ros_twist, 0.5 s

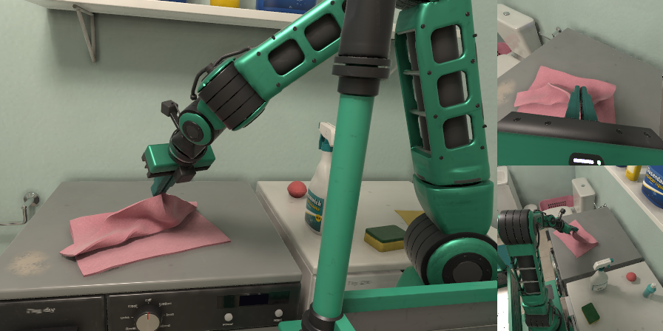R 579 431 968, 65 30 -70, 42 -91 0, 4. Camera -219 408 1266, 94 -21 -28, -20 -98 7

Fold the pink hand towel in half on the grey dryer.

twist: {linear: {x: 0.077, y: 0.009, z: 0.061}, angular: {x: -0.01, y: 0.03, z: -0.03}}
gripper: {position: 0.004}
